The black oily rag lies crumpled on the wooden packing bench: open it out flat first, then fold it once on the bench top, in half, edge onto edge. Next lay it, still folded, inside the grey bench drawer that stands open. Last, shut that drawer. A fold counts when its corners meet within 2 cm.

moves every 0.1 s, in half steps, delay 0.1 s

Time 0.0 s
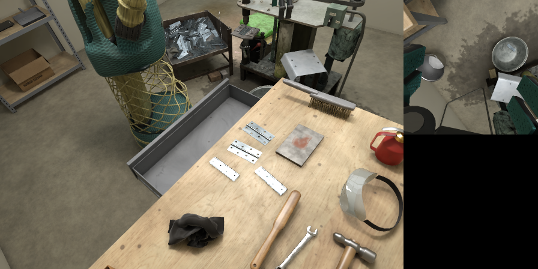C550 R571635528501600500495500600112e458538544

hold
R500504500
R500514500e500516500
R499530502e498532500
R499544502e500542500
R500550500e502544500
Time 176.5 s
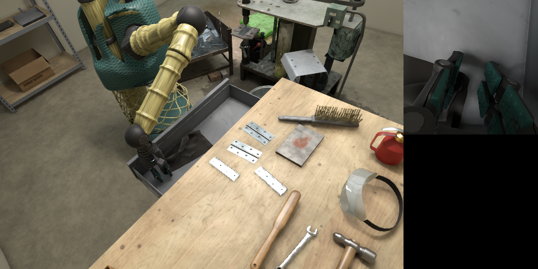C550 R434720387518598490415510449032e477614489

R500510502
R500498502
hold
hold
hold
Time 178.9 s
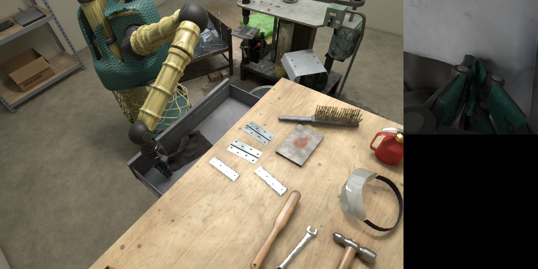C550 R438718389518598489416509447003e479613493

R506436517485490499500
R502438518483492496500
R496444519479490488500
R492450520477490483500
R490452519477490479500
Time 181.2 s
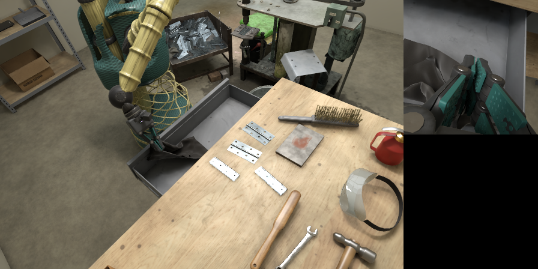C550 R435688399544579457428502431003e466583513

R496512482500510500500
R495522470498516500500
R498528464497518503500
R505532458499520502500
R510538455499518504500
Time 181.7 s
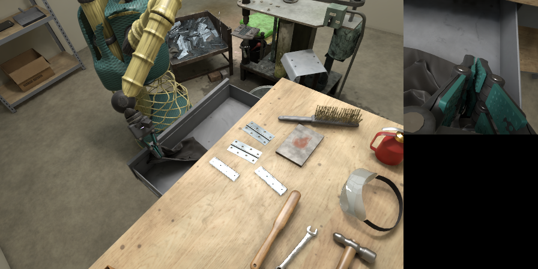C550 R435694392538579451420501440003e469590508

R516540453499516504500
R520540454500514502500
R522540454500514502500
R522540454500514502500
R521540456500512502500
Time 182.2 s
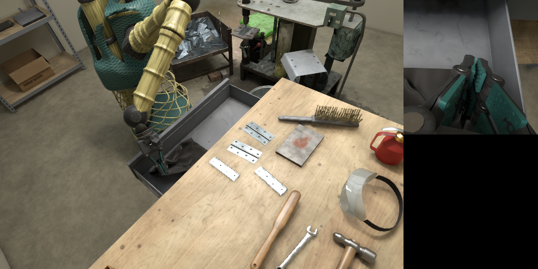C550 R439704380529580448413500451003e474599502

R520536461500512502500e511532475
R515532468500508502500e507528478
R513526474499504502500e504524481
R510524483498502500500
R507518488
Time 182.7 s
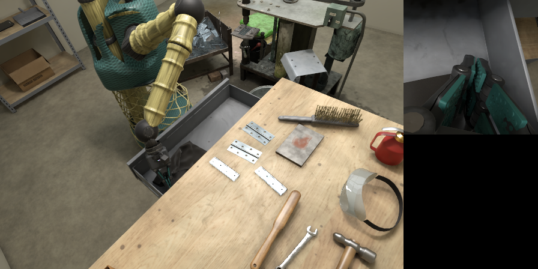C550 R444714370523581446409498458003e476607495

R504508493
hold
hold
hold
hold
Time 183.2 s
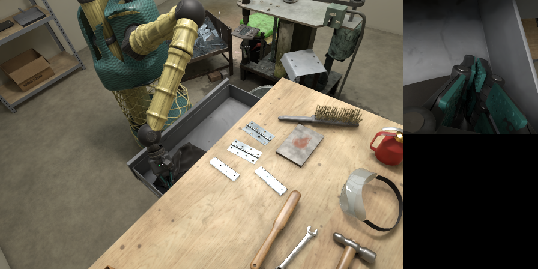C550 R445717368523581446409498459003e476609493

hold
hold
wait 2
R499496502500500500510
R499494502
R499492502
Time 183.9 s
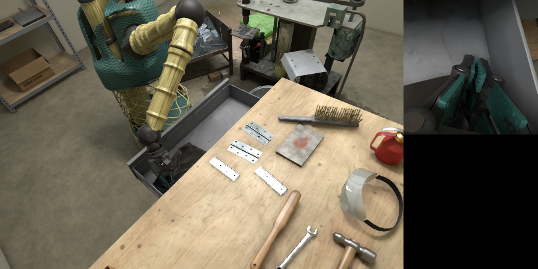C550 R445717368523581446409498459013e476609493

R499492504500500500503
R499492504
R499488504
R496478511
R494466518500502500506
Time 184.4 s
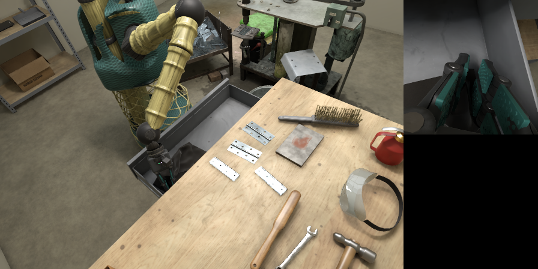C550 R445715369523581446409498459016e477608494

R498456527502504500500
R509454537506508501508
R525462547513516501500
R542474556518524500504
R550490558516522500500
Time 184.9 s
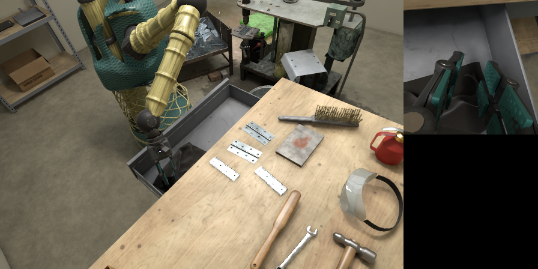C550 R448704378518584449405501467034e483603509

R553506553513516501500
R548520546508510500500
R542522540
R530520530
R521514520
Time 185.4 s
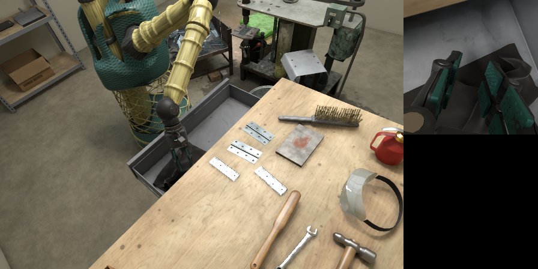C550 R460707390513588454402503478035e491607519

R511506510
hold
hold
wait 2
R500500500
hold
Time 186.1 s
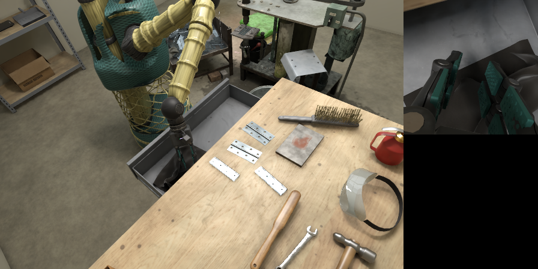C550 R463709393513588455403503478035e492608522

hold
R498498500
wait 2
R500506502
R502514501500500502500
R502522501
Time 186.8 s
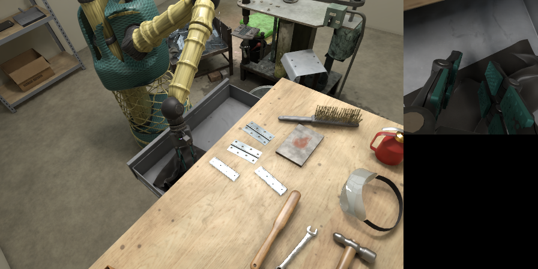C550 R463710393513588455403503478035e493609521

R502526501
R502526501
R502522501
R502518501
R500514502500498500492
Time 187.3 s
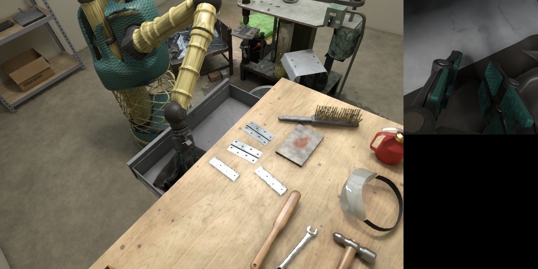C550 R464717393512588455402502478035e494612519

hold
R499500502500500500489
R500498500
R500498498500500500492
R500500500
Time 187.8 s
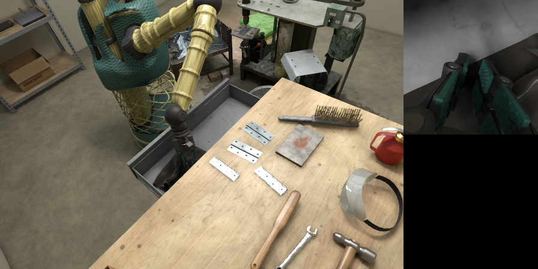C550 R464718393513588455403502477014e493612519

R499500504500500500491
R499498504
R500498500
hold
hold
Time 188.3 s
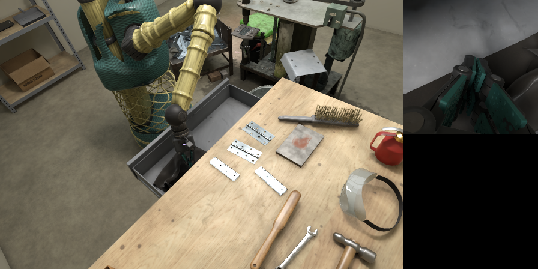C550 R464718393513589455403502477002e494612519

hold
R501486504498496500500
R504472507498492500500
R508460515500486500500
R510454518500482502500e484464518
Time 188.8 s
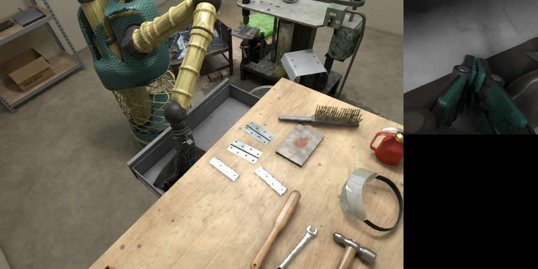C550 R465713394515588455404502471002e492609521

R511458520499480502500
R513464520496478501500
R513472520496480499500
R513480520498482499500
R510486516498486499500
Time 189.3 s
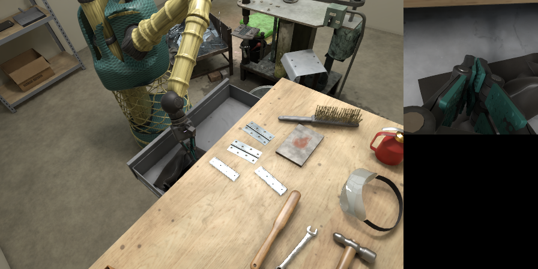C550 R468705399522587456410500456002e489601526

R507490511498492500500
R503494505500496500500
R500498502500498500500
hold
hold
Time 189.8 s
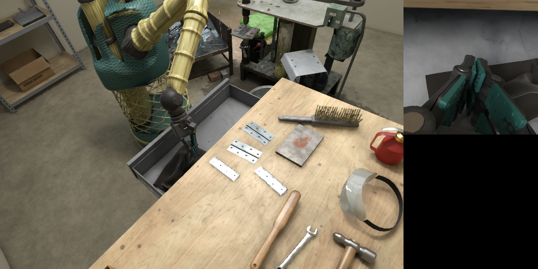C550 R469704401524587457413500451002e488598527

hold
hold
R507500504500494500500
R515500511498488499500
R522502515498484499500
R529504520498480499500
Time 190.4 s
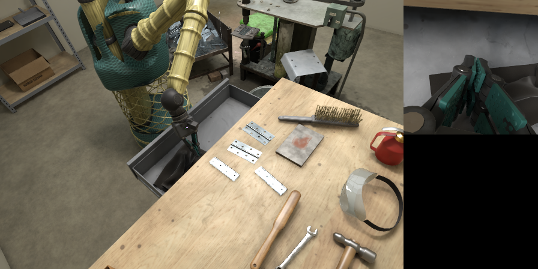C550 R472704402528586458417500444002e487597528

R534510523497474497500
R535516525497472497500
R530524522495472497500
R527528518495474497500
R520528514495478497500
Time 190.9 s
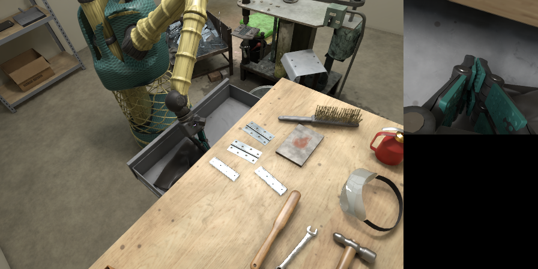C550 R481710408540584463433499426002e485595527

R513524511498484499500
R508524508498490499500
R503522505
R499512504500500500500
hold
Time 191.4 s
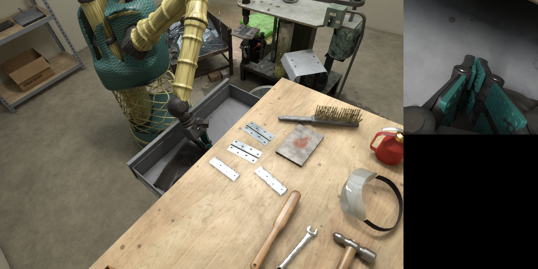C550 R483716410543583465439498421002e485597524

hold
hold
R500504500500500500510
R499506502500500500509
R497502503
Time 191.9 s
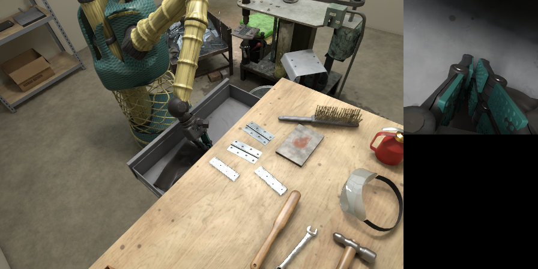C550 R483716410543583465439498421011e486598524

R499496502500500500505
R499492502
R499490502
R495484505
R492476508500500500504
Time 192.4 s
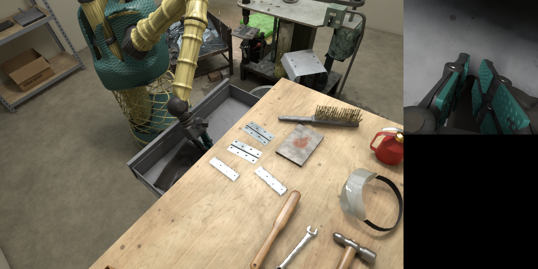C550 R482714411543583465439498421016e485597525

R486462511
R482450510500500500505
R468444495498498499500
R452448472495496497504e462468478
R442464446492494494500
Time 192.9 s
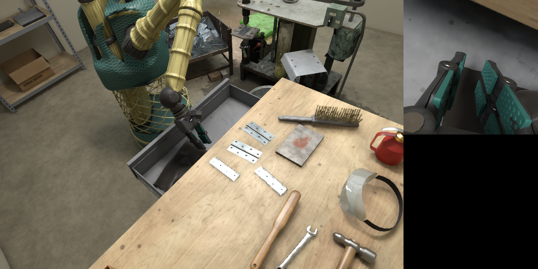C550 R474702410544582464440497420030e479589527

R439476430492492494505
R439486422492492494500
R440494419490494494505
R447502420
R456510424498498499500
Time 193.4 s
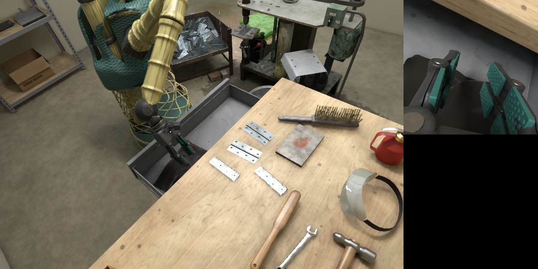C550 R458699389551577461445495417040e468590505

R466512434500500500503
R473512447500500500504
R481506463
R487502478e485506479
R492498492
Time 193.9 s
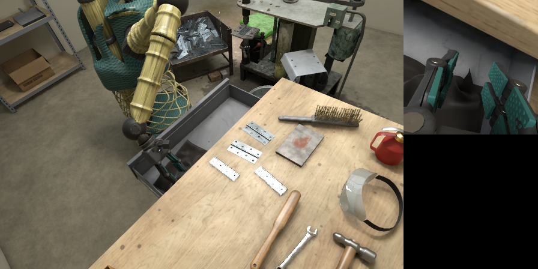C550 R452702375551577462445495416044e463595493

hold
hold
hold
hold
hold
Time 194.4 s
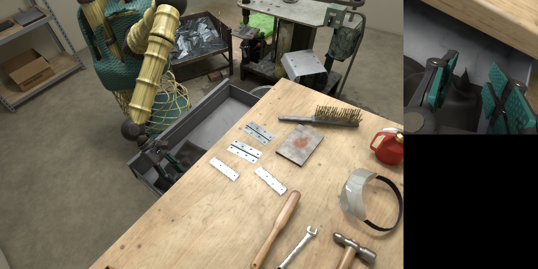C550 R451701375551577462445495417044e462594493

hold
R501504498
hold
hold
hold
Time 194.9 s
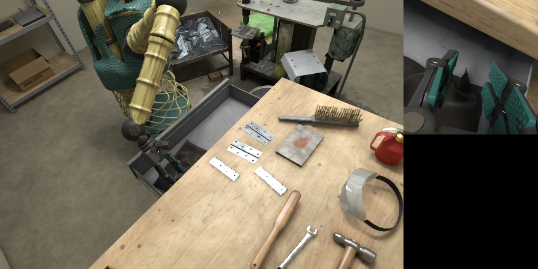C550 R451702374551577462445495416044e462595492

hold
R505500503497502497497
R508506498495502495492
R511514493494502491500
R516522488493502489495
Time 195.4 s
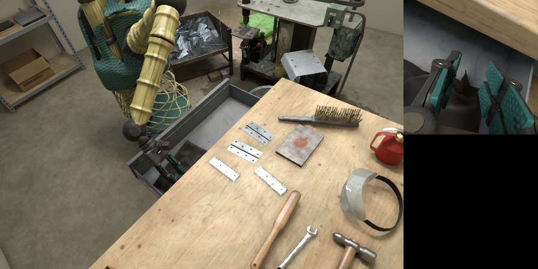C550 R453703374553574459444494417036e461595491

R517528484493504487500
R515530486493504487500
R513526493496502491500
R507522496
R506522501498500499500
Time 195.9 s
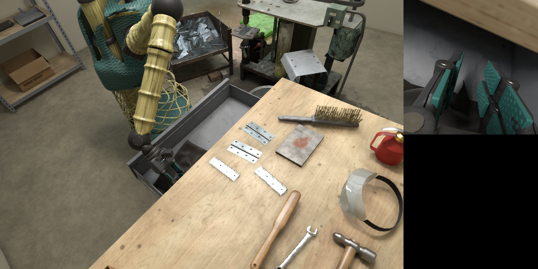C550 R457711370559567455442496419031e458597486

R503522503
R500518502e494514481
R500514502500500500492e492512481
R499508504
R499502504500500500489
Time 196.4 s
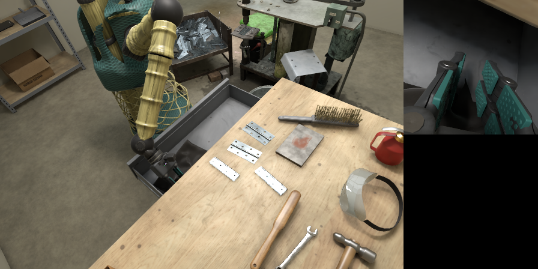C550 R457717370559567454442496419023e457599483

R500498502
R502498500500500500493
hold
R498502500500500500495
hold
